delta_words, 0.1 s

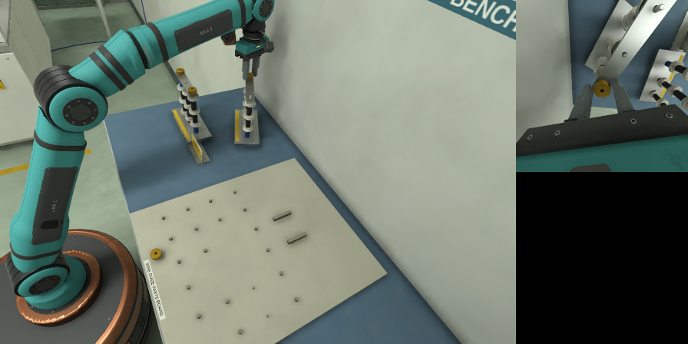R 22 502 882, 0 100 0, -67 0 -74, 34. Base. Camera 701, 7 75 65, 100 -10 0

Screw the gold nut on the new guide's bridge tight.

R right 0 ccw 34 B500500500
